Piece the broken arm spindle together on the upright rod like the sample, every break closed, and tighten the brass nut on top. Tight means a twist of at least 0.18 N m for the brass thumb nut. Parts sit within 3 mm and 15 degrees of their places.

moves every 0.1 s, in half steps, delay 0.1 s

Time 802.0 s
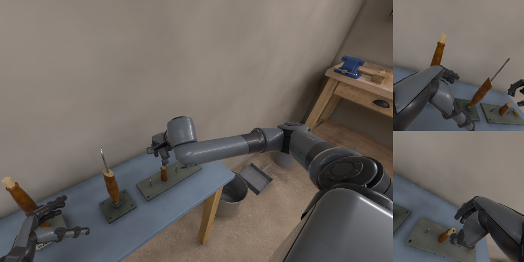C539 R480634374498600499450500587035t517521623i526573625m506573624r487540566e583595368 L431629315553551568579500438096t517513622i529394623m506393625r482393621e441592182

hold
R500500500
hold
R500504500t500503500i500496500m500498500
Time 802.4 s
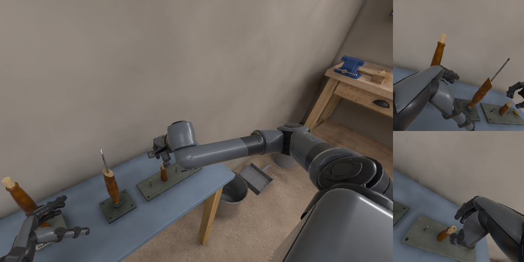C539 R480637375499600500450500587035t517521623i526573625m506573624r487540566e583596367 L431629315553551568579500438096t517513622i529394623m506393625r482393621e441592182

R500532500t500505500i499494500m500495500
R501560503i499494500
R501566503t500504500i499494499m500495500e503518490
R499554502t500504500i499494499m500495500e501514494 L500500500
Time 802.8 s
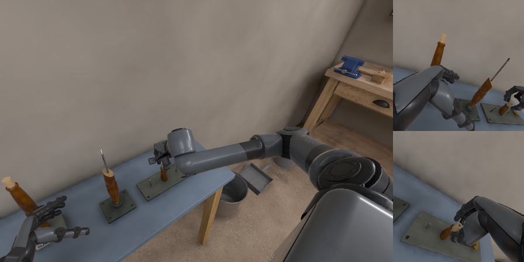C539 R480646376500600500450500587026t517525623i525567625m506568624r487540566e584598366 L431629315553551568579500438096t517513622i529394623m506393625r482393621e441592182

R500538500t500504500i499494500m500495500e501512494
R501524498t500504500m500495500
R500510500t500499500i500496500m500495500
Ri500499500m500495500
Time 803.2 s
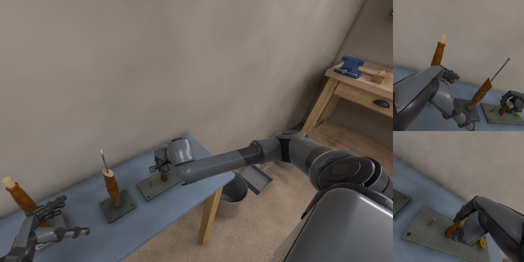C539 R480653376499600500450500587018t517527624i525561625m506562624r487540566e584601365 L430629315553551568579500438096t517513622i529394623m506393625r482393621e441592182

Rt500501500i500498500m500500499
Rt501510498i500496499m500498499r500500499
Rt502517496i499493498m500496498r500500497
Rm500495498
